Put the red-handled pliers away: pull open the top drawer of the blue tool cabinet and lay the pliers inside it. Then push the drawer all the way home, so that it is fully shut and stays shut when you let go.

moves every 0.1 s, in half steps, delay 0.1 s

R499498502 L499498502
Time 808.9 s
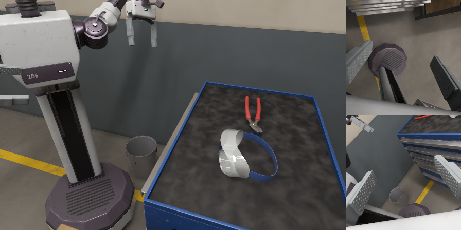C534 R410563378577531556549529417104e305571360 L473566466504592461435473429104e458512556

hold
Re489486502
Re482480505
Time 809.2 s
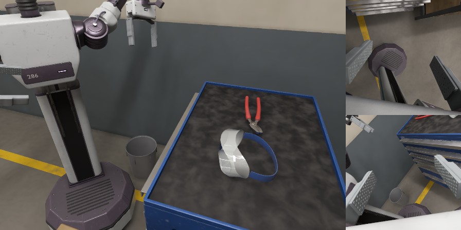C534 R410562378577531556549529418104e304570360 L474566465504592461435473429104e458512556

R504504505503502500460 L504502501498502499500
R519516511510508500460e495520504 L522508496498506496500e532516493
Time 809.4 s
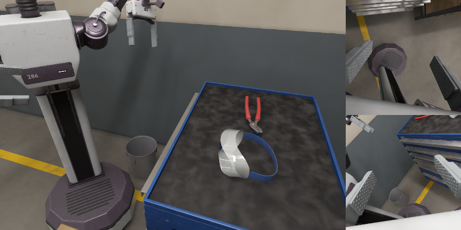C534 R410562378577531556548529417102e303569360 L474566465504592461435473429104e459512556

R537532514517514500460 L544514489495510494500
R553544515524520500461 L561520482493514493500
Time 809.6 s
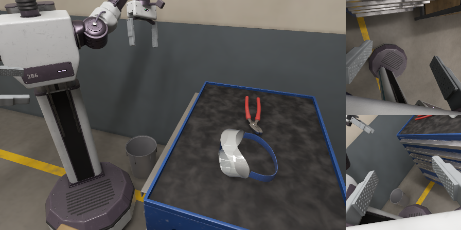C534 R412565379578529555546532417087e303572361 L476567465504592460432473431104e463514555

R561548518528524498500 L571522482494516491500
R561552521530526499500 L576524482492516490500
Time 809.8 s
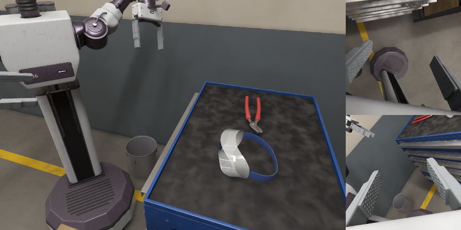C534 R418569380582525552540540417069e304580361 L483569463504591458429473435104e467517554

R557550520530526499500 L579524482491518489500
R555548519530524499500 L578524479491518489500
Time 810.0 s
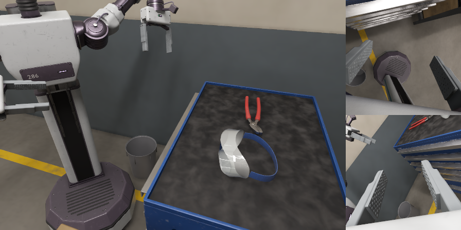C534 R424575382586520546533548419052e306587363 L491572461504589455424474440104e472520552

R556548517531526497500 L581526479492518487500
R557550516531526497500 L582526477490518486500
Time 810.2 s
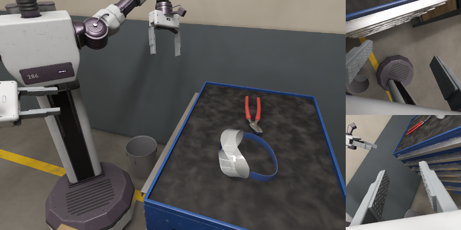C534 R430579384590515541526556422052e309595365 L499574459504588452419475446104e476523550

R555548516530526499500 L579524478489518488500
R552548517530526499500 L578522479491518489500
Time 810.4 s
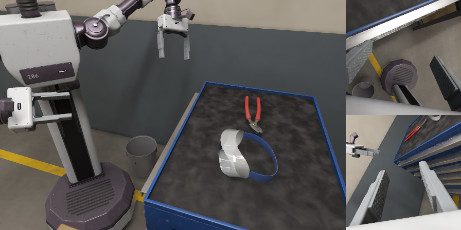C534 R436585385593510534520564426052e312602368 L507577456505586449415477453104e480526549

R550546516530526499500 L580524480492518487500
R551548514532524500500 L579524478490518486500
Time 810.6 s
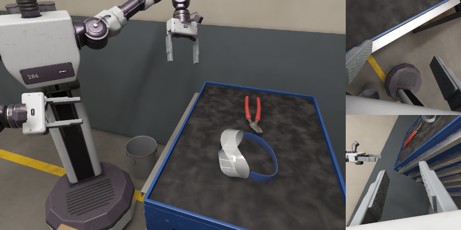C534 R442589387596507527514572432052e316609372 L515579454504584447412478459104e483528546

R551548514532524500500 L579524478489518488500
R551550514530526499500 L579522478491518489500
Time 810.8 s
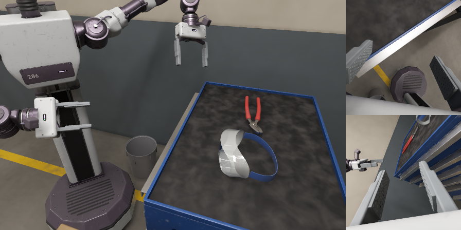C534 R446593388598505521509577437052e318613374 L521582452504583444409480464104e485529545

R551550514530526499500 L580524480492518487500
R551550514530526499500 L579522478490520486500
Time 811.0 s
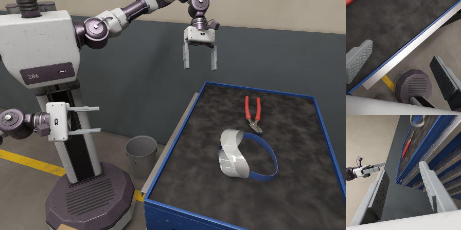C534 R451598389599504513504584445052e322620379 L529584450503581442406482470104e488531542

R551550514530526499500 L579522478489520488500
R551552514530526499500 L579522478491518489500
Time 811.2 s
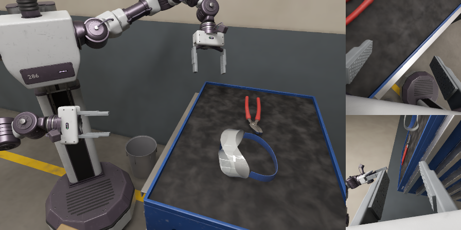C534 R457603390600502505500589454052e327626385 L537587448502579439404485477104e492533537

R553554515530526499500 L578522479491518489500
R553556515530526499500 L575522480491516489500
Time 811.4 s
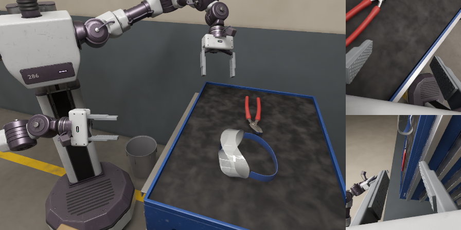C534 R463610392600502495496594466052e335635398 L548590445500577436402489486104e497534529

R550554516530526499500 L570520481491516489500
R548552514527524500500 L564518482491514489500
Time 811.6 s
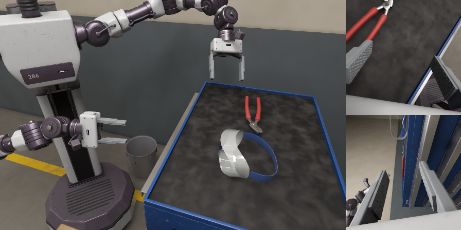C534 R469616393599503486494597477052e340640407 L555593443499575434401491492104e500534523

R544548514524522500500 L556514483492514490500
R540544513523520499500 L550512484494512491500
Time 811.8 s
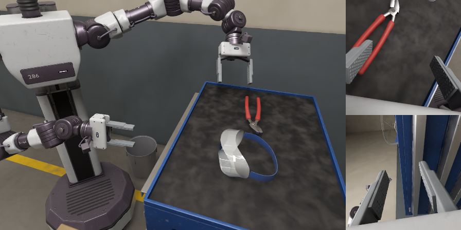C534 R473620394598504481492599485052e343641412 L560594442498574433400494496104e501534520

R535538513520518499500 L545510485494510491500
R532534510517514500500 L538508488493508493500
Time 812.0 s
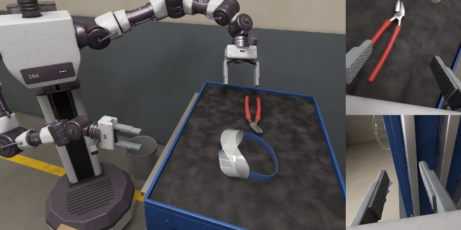C534 R478625396596507473492600495052e350643422 L567596440497572431400497502104e504536511

R523524509513510499500 L527506492495508494500
R511512505506506499500 L512502496
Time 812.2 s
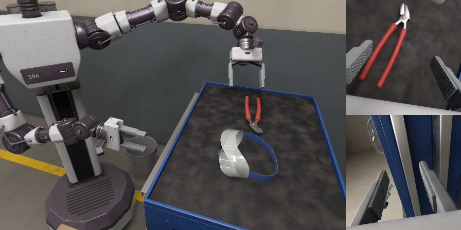C534 R482629397595508470492600501052e353643426 L571598439496571430400499505104e506538507

hold
hold
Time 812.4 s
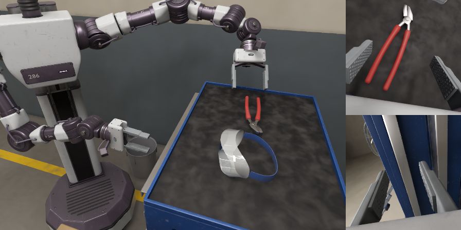C534 R483630397594508468492600503052e354644427 L573598439496571429400500506104e506538506

hold
hold
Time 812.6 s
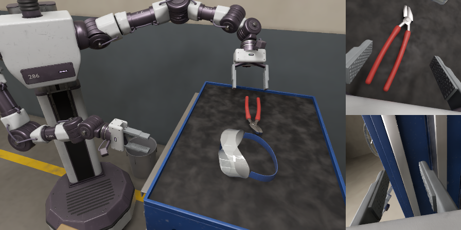C534 R482630397594508468492600503052e354644427 L572598438496571429400500506104e506538506

hold
hold
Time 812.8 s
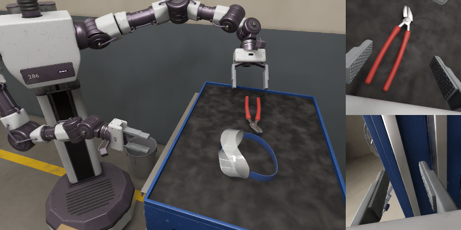C534 R482630397594509468492600503052e354644427 L572598438496571429400500506104e506539506

R497496500 L490496503
L490494503
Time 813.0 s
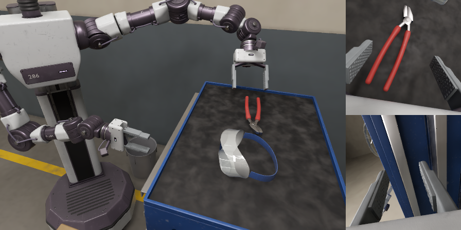C534 R483630397594509468492600503052e354644427 L572598438496571429400500506104e506538507

hold
hold
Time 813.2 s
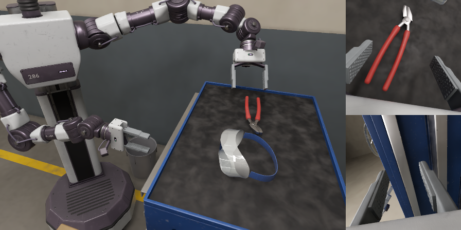C534 R483630397594509468492600503052e354643427 L572598439496571429400500506104e506538507

R497498500
L494498501
R513498495e517488483 L494512491
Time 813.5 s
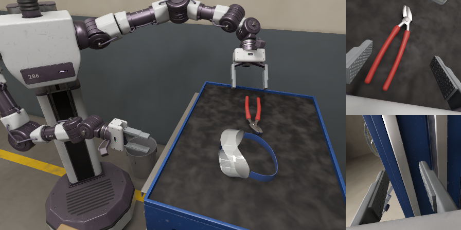C534 R483630397594509468492600503052e354644427 L572598439496571429400500506104e506538507

R538498488e537474458 L494534477500502500500
R558498480e554462440 L497554466
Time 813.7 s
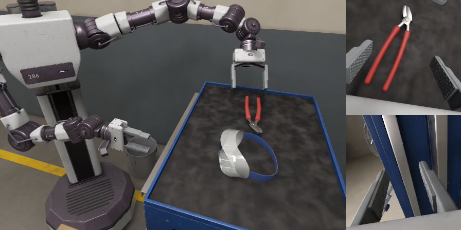C534 R484630397594508468492600503052e357641423 L572599437496571429400500506104e507540505

R564500474e560456439 L498562462500502500500
R560498476e559456458 L496556463500502500500
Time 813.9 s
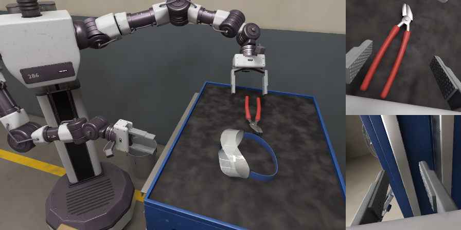C534 R491630394594508468492600503052e362637417 L572605433495571430400500507104e508543502

R549496483e551460472 L495546469
R537496489e543466481 L494534477498502499500
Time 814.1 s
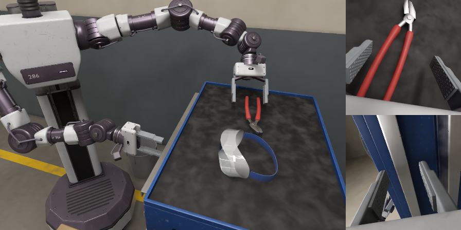C534 R497630391594508468492600503052e367633414 L572611430494571430400500508104e509547499

R527498490e536472484 L493526483
R516498494e525482488 L495514489
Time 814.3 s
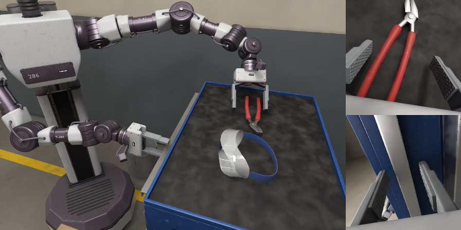C534 R501630390594508468492600503052e370631413 L572615427494571430400500509104e509549498

R507498497 L495504497500500500500
hold
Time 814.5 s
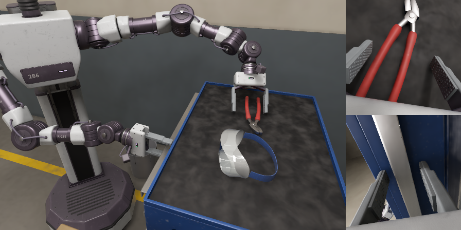C534 R503630390594508468492600503052e371630412 L572616426494571429400500509103e509550497

hold
R497498500500500500460 L494502501500500500460
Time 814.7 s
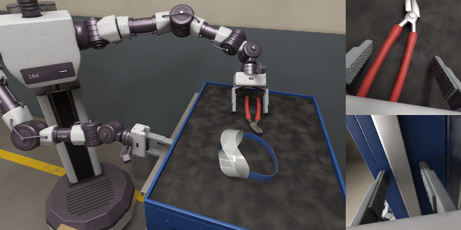C534 R503630390594508468492600503052e371630412 L572616426494571429400500509104e509550497

R497498500500502500460 L494504501500500500460
R497498500500502500460 L494506501500500500490
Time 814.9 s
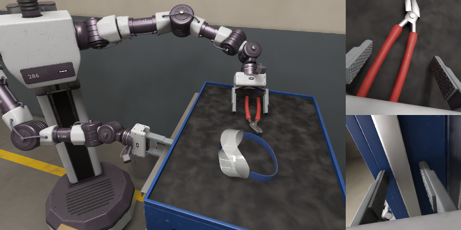C534 R503630390594508468492600503052e371630412 L572616426494571429400500509104e509550497

R499498502500500500500 L494506501502500501460
L496506499502500501490
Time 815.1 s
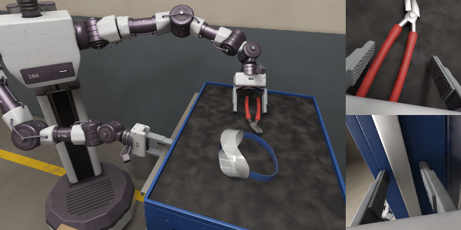C534 R503630390594509467492600503052e371630412 L572617426494570429400500509092e509551497

R497498500 L494506501502500501490
R486498502 L492504501502500501460
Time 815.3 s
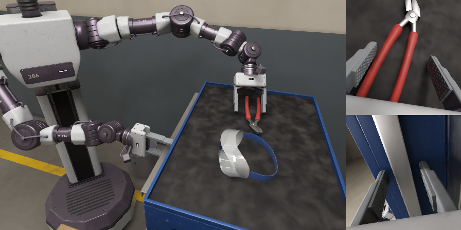C534 R503630390594509467492600503049e371630412 L572617426494570429400500509083e509551496

R475498507500500500460 L493502503502500501460
R462498512500500500463 L490502503502500501460
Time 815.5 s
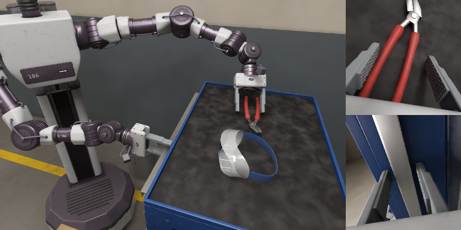C534 R501630390594509467492600503033e369631412 L572617426494570429400500509073e509551497

R451498517 L490496503500500500460
R435498523 L490474503500500500460
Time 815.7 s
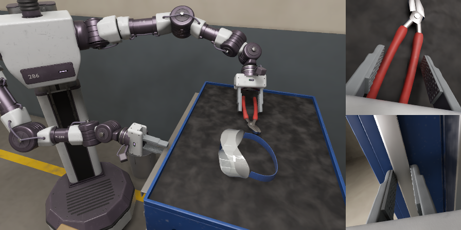C534 R498630391594509467492600503024e366633412 L573618426494571429400500509057e509550497

R418498530 L490448503500500500490
R408498533 L490412503500500500490
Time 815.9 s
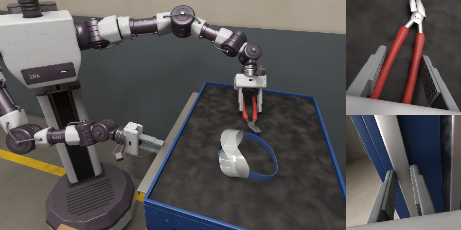C534 R492630393594509467492600503024e359636412 L573616426494571430400500508055e509548498

R408498533 L484392501500500500490
R411498533 L470388498500502500500
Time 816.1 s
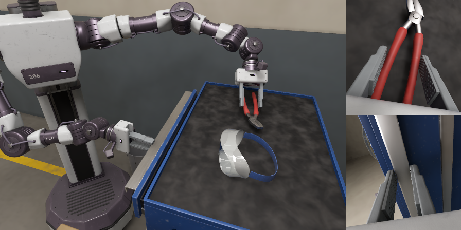C534 R486630395594509467492600503024e355638412 L572610426494571430400500509055e509546498

R414498532 L443400494
R418498530 L413430492498504499500
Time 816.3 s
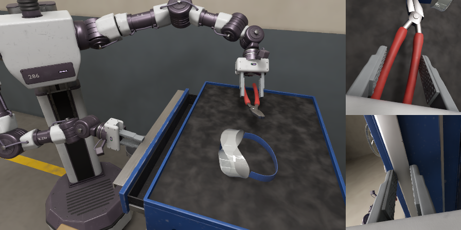C534 R475630399594509467492600503024e344642414 L569597426493571430400500509055e506535501

R423498529 L389462491498506499500e478472573
R430498527 L378488490500506500500e484500572
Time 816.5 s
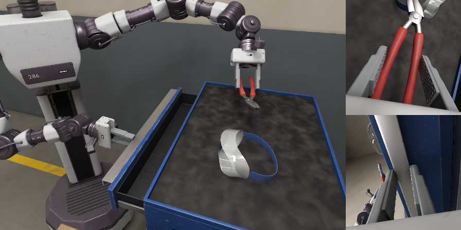C534 R467630402594509467492600503024e337644416 L560592424493571430401500510055e503531510

R437498524 L377498487500506503500
R442498523 L375500486499506502500
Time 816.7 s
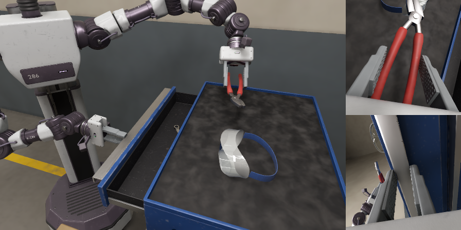C534 R460630404594509467492600503024e332645417 L549591423492571430401501512055e502533517

R446498521 L375500486499508502500
R453498518 L373500486500508500500
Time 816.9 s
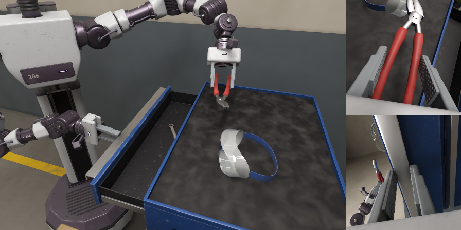C534 R456630406594509467492600503024e329645418 L540592422491571430401500513055e501534520

R459498517 L374500488500506500500
R465498515 L375500486500506500500
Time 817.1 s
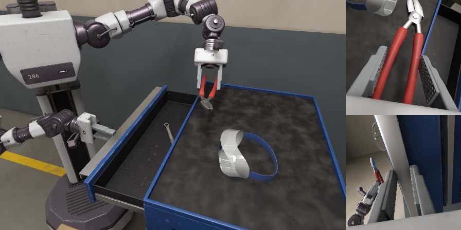C534 R450630407594509467492600503024e323646420 L525592420489571430401500516055e500538526

R472498512 L377500487499508502500
R481498509 L383502489
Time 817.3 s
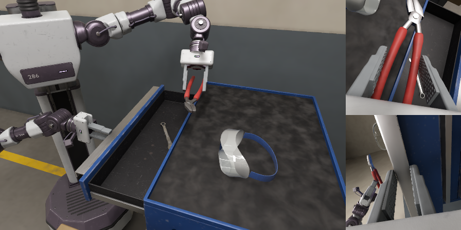C534 R447630408594509467492600503024e321646421 L513592418488571431402501517055e500540528

L390502489499506502500
L400500489500506500500
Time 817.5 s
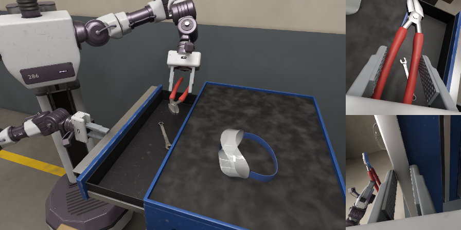C534 R446630409594509467492600503024e320646421 L502593417487571431402500519055e500540528

L411500491
L424500493499504502500
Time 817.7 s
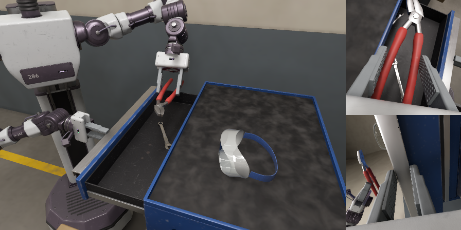C534 R446630409594509467492600503024e320646421 L492593416486571431402501521055e500540527

L437498495499504502500
L461496497
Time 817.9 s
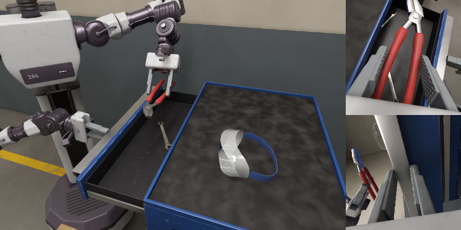C534 R446630409594509467492600503024e320646421 L487594415485571431402500521055e500540527

hold
hold
